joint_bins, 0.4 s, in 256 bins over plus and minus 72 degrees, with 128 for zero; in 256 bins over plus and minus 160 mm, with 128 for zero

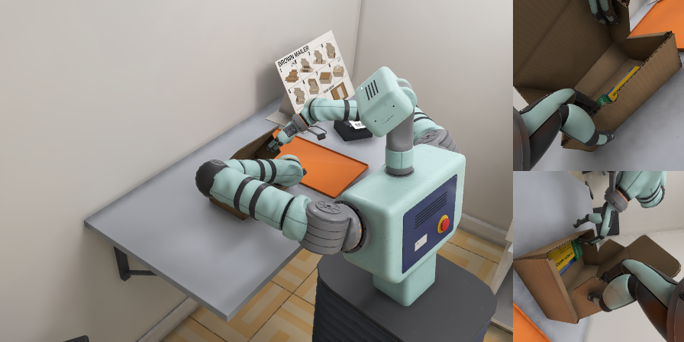R joints 68 59 -53 99 108 -46 -52, 585 -104 126, 56 19 -81, -13 98 14, 0, tips 14 33 103, 16 43 104, 5 44 103. L joints 98 39 -94 115 74 -100 144, 492 36 52, 9 1 -100, -99 -11 -9, 29, tips 13 -18 105, 18 -59 105, 4 -60 105. Torso joints 205. Base. Camera -446 940 1098, 59 -56 -59, -68 -73 0

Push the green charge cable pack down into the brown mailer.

131 127 127 124 134 123 129 0 128 128 128 128 128 128 128 128 128 129 129 130 127 133 130 123 44 128 124 128 128 133 128 128 133 128 128 128 128 128
